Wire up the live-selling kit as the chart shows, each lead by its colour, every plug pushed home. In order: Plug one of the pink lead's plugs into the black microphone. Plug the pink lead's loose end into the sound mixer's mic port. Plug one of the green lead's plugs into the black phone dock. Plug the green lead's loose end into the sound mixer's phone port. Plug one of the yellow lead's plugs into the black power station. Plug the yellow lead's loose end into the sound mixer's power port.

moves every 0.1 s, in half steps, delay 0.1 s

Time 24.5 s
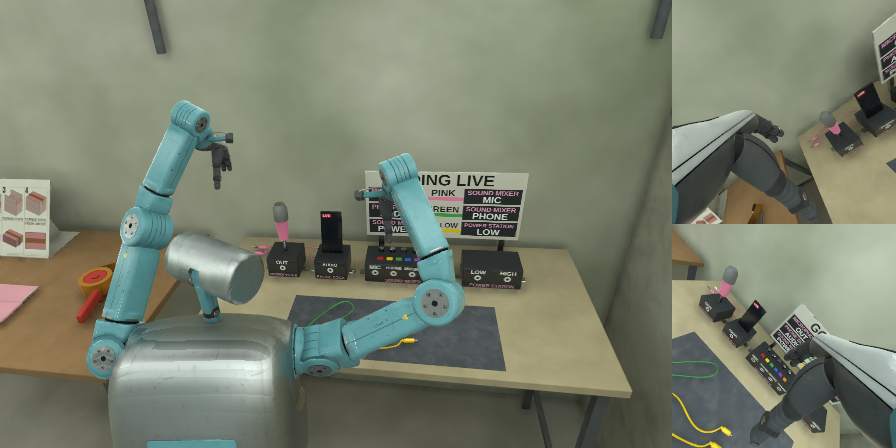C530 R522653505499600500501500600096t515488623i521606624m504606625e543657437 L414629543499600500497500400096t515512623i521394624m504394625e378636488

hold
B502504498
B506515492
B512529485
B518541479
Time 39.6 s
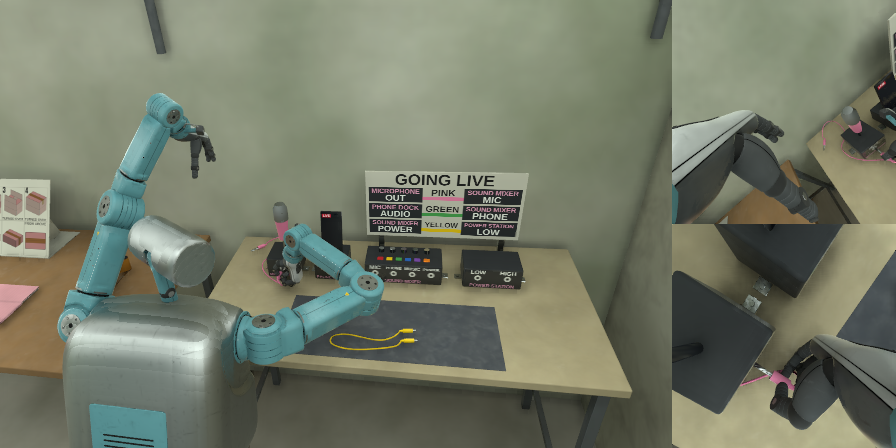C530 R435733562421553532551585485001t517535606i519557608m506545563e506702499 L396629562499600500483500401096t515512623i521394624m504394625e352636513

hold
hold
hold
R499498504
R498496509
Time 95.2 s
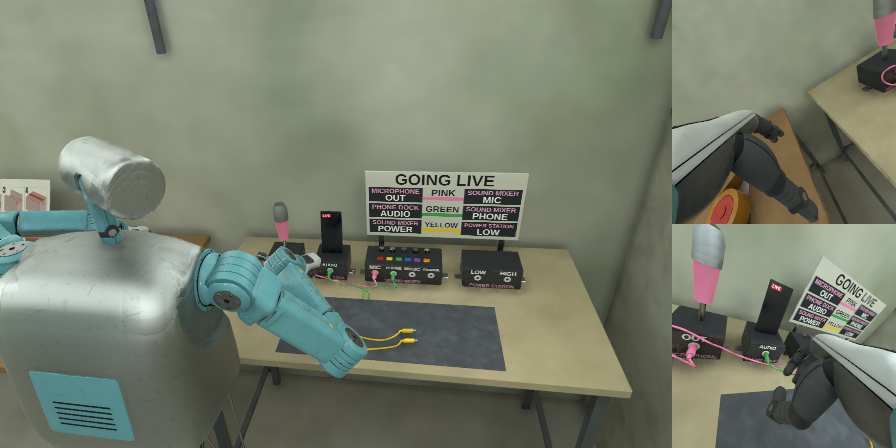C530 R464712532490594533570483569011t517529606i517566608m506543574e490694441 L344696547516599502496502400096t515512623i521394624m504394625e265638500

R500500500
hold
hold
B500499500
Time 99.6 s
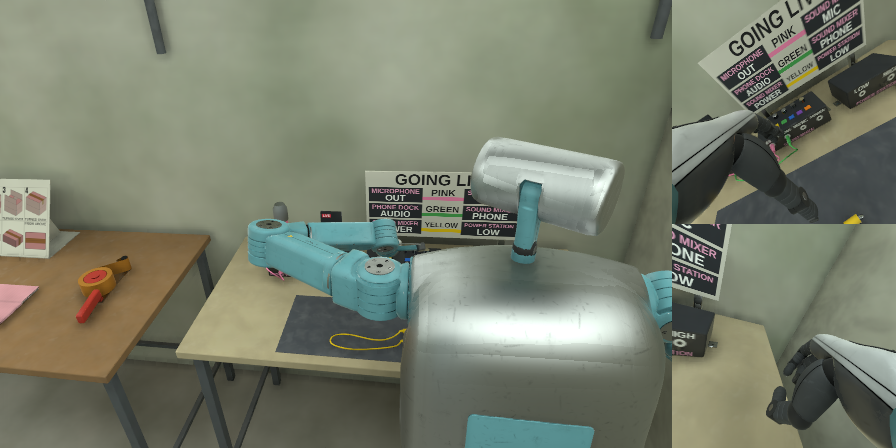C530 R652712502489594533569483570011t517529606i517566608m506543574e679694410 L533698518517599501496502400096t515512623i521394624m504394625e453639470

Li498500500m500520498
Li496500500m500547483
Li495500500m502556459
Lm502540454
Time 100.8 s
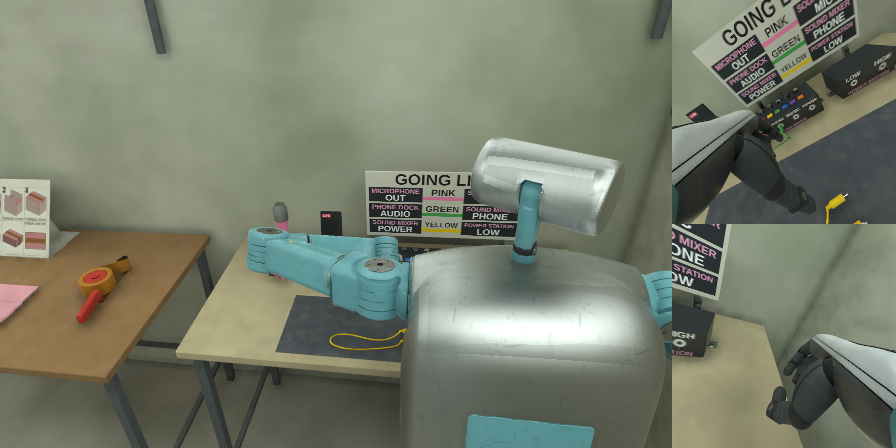C530 R652712502489594533569483570011t517529606i517566608m506543574e679694410 L533707509517599501497502400059t515504624i515404625m506456574e452643469

L498586423500498500500t500488489i500514485e505546494
L497584435500498500500t500487483i501512485e510544497
L499578449500498500500i501510490
L497568470t501489492i502510497
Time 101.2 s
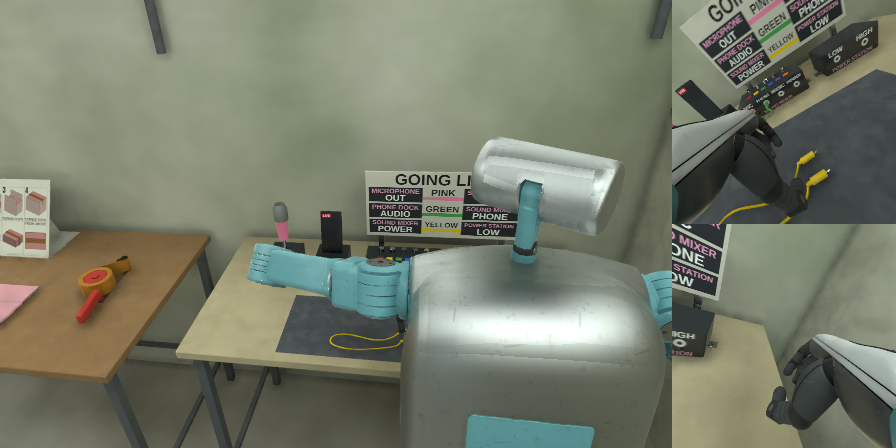C530 R652712501489594533569483570011t517529606i517566608m506543574e679694410 L532725494517599502498502400032t516487612i516423609m506456574e453652467

L500556487t501489497i501510499
L500538497t502489499i501505500
L500524500t501491500i500505500
Lt500502500i501503499m500500499
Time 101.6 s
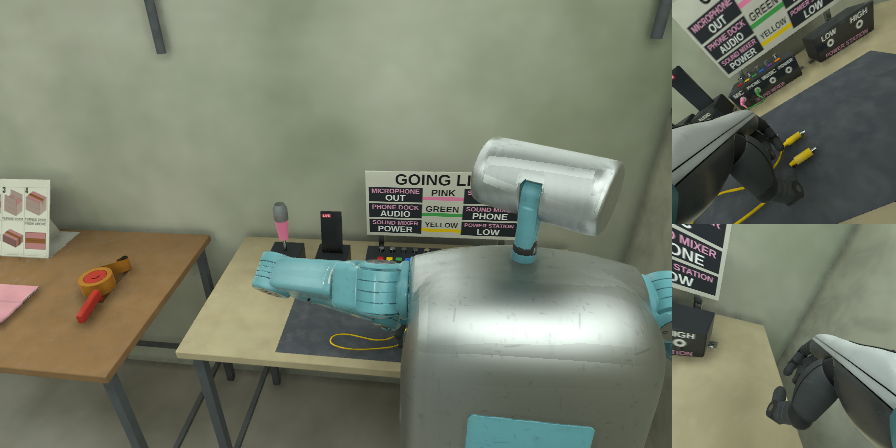C530 R652712502489594533569483570011t517529606i517566608m506543574e678694410 L532735491517599502498502400015t517475606i517432608m506456574e455659467

L500504500t499506500i500502500m500501500
Lt500501500i500502500
Lt500497500
Li500501500
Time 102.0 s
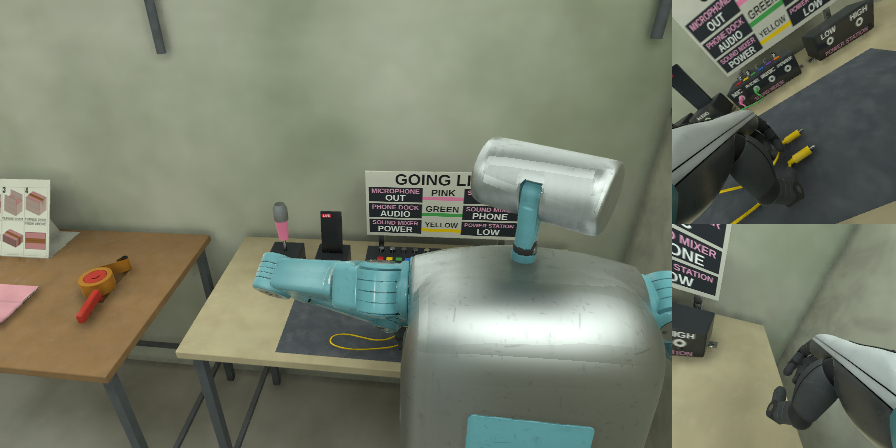C530 R652712502489594533569483570011t517529606i517566608m506543574e678694410 L532736491517599502498502400015t517476607i517435608m506457574e455660467

Lt500497500m500499500
Lt500495498i501506498m500499498
Lt500499500i500501500m500499500
Lt500498499i500502499
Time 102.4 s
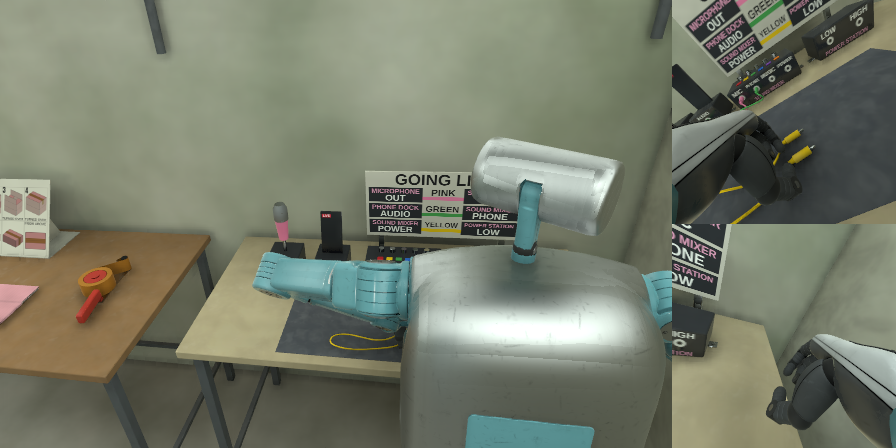C530 R652712502489594533569483570011t517529606i517566608m506543574e678694410 L532736491517599501498502400010t517472606i518436607m506457574e455660467

L504502501t500500501i499497501
L515504504500502500500
L522508501500504500500i500498501
L519512495500504500500
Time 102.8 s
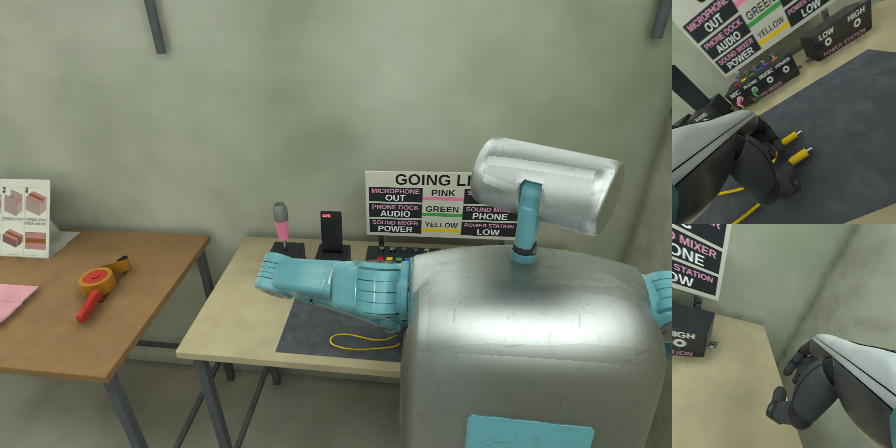C530 R652712501489594533569483570011t517529606i517566608m506543574e678694410 L533737491517599501498502400009t517470606i518436608m506456574e456660468

L512514491
L504514491500502500500e508506506
L502514494
L501510498
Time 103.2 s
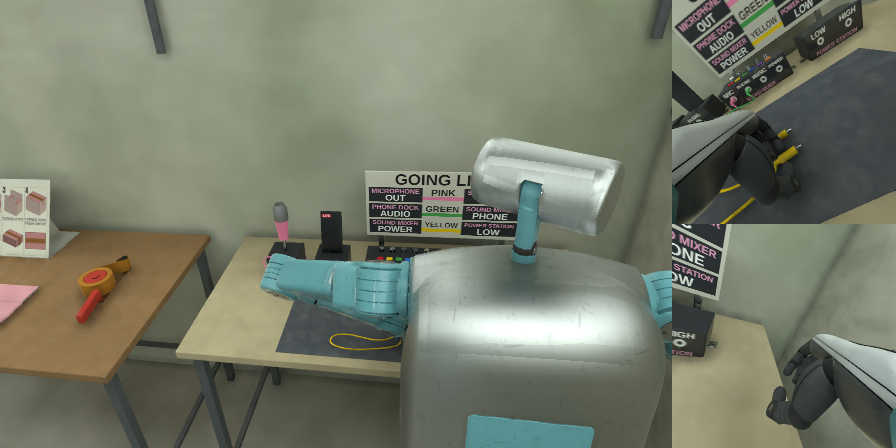C530 R652712501489594533569483570011t517529606i517566608m506543574e678694410 L536740490517599501496502400009t517470607i518435608m506456574e459663470

L500508497
hold
hold
hold
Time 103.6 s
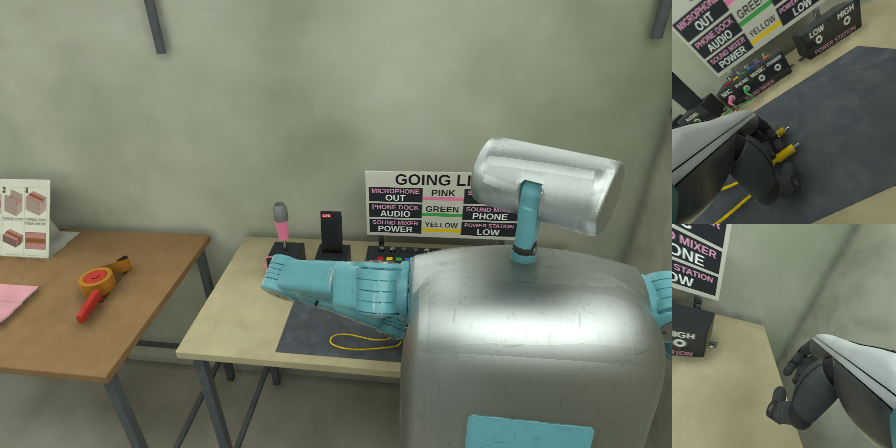C530 R652712502489594533569483570011t517529606i517566608m506543574e678694410 L536741490517599501495502400009t517470607i518435608m506456574e459664470

Lt500495500i500505500
hold
Li500505500
Li501506500
Li501506500
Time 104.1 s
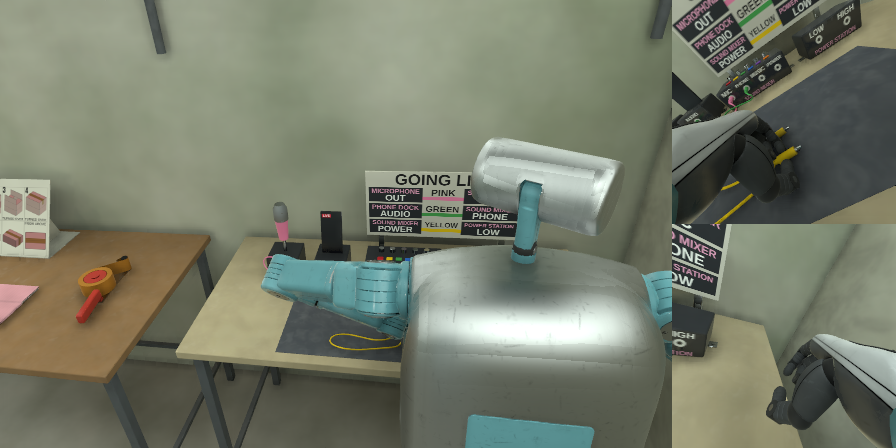C530 R652712502489594533569483570011t517529606i517566608m506543574e679694410 L536741490517599501495502400003t517466607i518440608m506456574e459664470

Li500501500
Lt501497497i501505496m500500499
Lt502491494i502510493m500500497
Lt502487492i503514491
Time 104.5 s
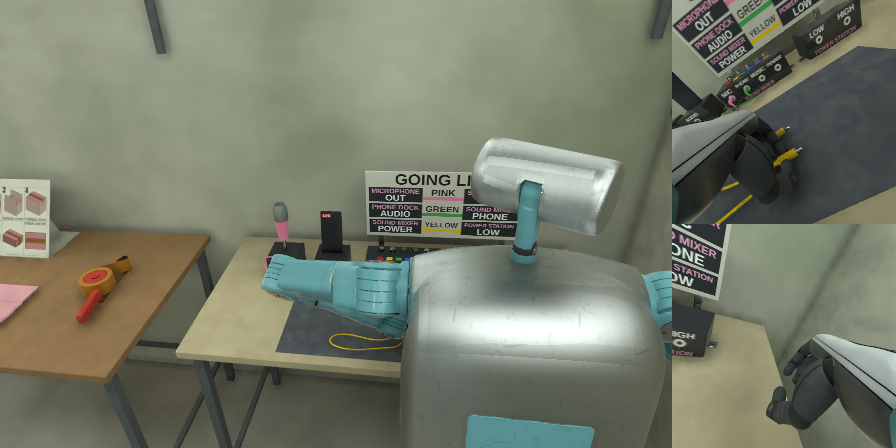C530 R652712502489594533569483570011t517529606i517566608m506543574e679694410 L536741490517599501495502400001t517466607i518442608m506456574e459664470

Lm500500497
Lt502486493i503514493m500500497
L500498500m500500497
L500486500m500500497
